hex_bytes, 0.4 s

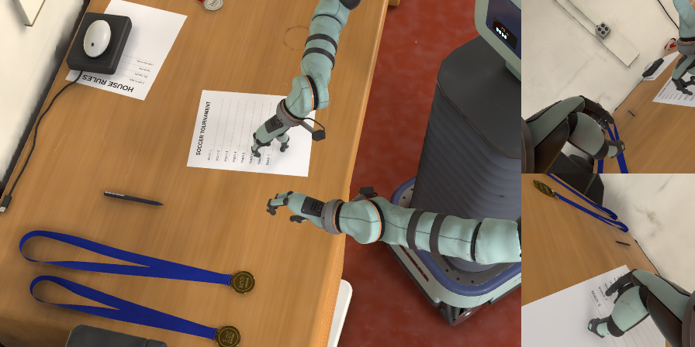R -69 1485 900, -1 100 0, -98 -1 -22, 29, tips 13 11 104, 13 68 105, 5 37 62. L -35 1340 669, -47 86 17, 81 50 -30, 30, tips 12 -18 104, 18 -61 105, 3 -61 105. Camera 2253, -5 87 49, 100 6 0

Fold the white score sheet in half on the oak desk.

A3067C822800800800A49800800800800800800800800800800800800800800800A24800800800800800800800800800
